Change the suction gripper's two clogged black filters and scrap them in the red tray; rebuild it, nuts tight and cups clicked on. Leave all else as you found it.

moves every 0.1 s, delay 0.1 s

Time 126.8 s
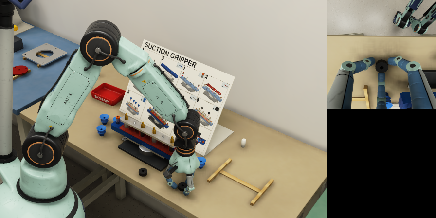C535 R522774528500600500461500592035t500474647i522513646m478513647e462649537

R497464505500503500500
R494458510500507500500t500494500
R489457518500511500500
R485460525500515501500
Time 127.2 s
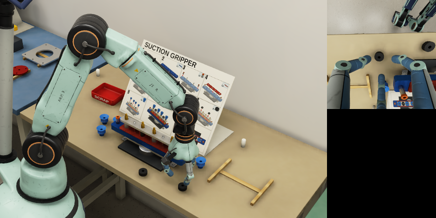C535 R520760530500600500466500594056t500464647i531518647m469518647e451645538

R482464531500520501500
R481470535500522501500
R478477538500524501500
R476483541500526501500
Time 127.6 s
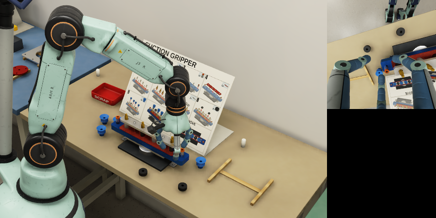C535 R513744543501600500493500600058t500463647i532518647m468519647e437640540

R475490543500527501500
R475496544500528501500
R476505543501527500500
R478515540501525500500
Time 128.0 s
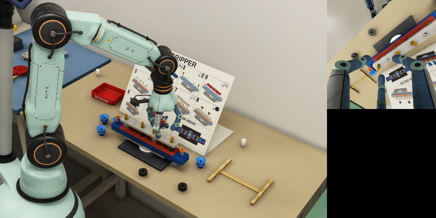C535 R503739561500600499533501594058t500463647i532518647m468519647e428638539

R483524531501520501500
R488529521501513501500
R494528511501507500500
R498522504t500506500i495497500m505497500
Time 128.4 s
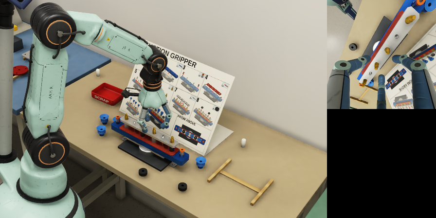C535 R495748575500600499559501581058t500463647i532518647m468519647e431639540

R499513501
Rt500506500i495497500m505497500
Rt500501500i495497500m505497500
Rt500503499i496498499m503498499
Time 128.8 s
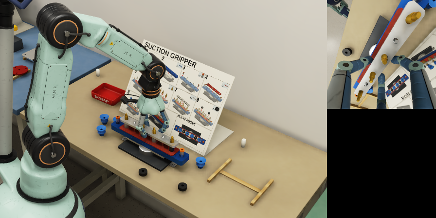C535 R495754576500600500561500579048t500468647i527516647m472516647e434640542

Rt500506498i493496497m506496498
Rt500510497i490494495m509495496
hold
Rt500511496i493494497m507495497
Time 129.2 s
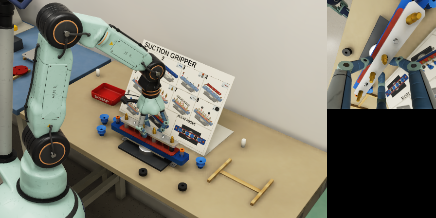C535 R495754576500600500561500580039t500470647i521514645m477514646e433640542

Ri496494499m504494499
Rt500511497i498493499m503494499
Rt500510497m502494499
hold
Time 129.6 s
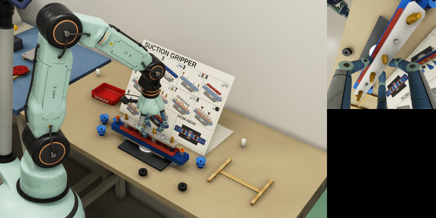C535 R495754576500600500561500580035t500470647i519513645m481513645e433640542

R500499500
R500495500
R500490500i499492498m501493498
R500485500
R500482500
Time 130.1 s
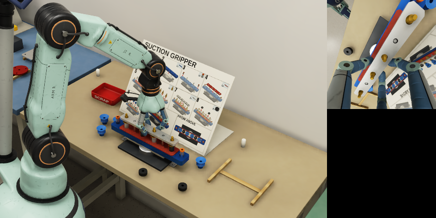C535 R495751576501600500561499580035t500470647i519513645m480513645e432639541

R500482500
R500484500
R500491500t500511496i500493499m500493499
hold
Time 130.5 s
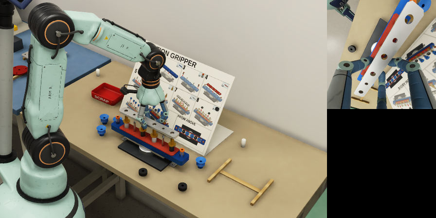C535 R495744576501600500561499580035t500470647i519513645m481513645e429638539

hold
R502493494500499501500
R504487487500498501500
R509488473500497500500
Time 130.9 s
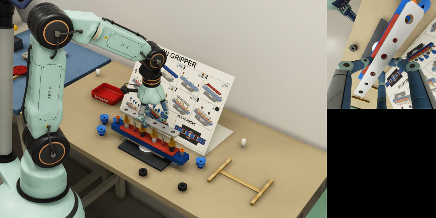C535 R495741574500600500559500580035t500469647i520513645m480513645e427638538

R513494461500495500500
R515503454500494500500
R515510453499494500500
R514518454499494500500
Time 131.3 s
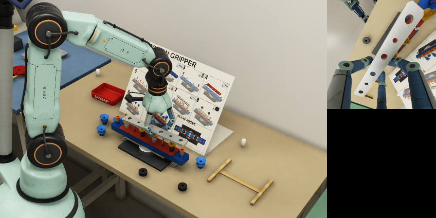C535 R501742555500600501553500585035t500469647i520513645m480513645e427638539

R514525458499494499500
R511533466499495499500
R508540475499497500500t500512496m499493499
R505545486499498500500
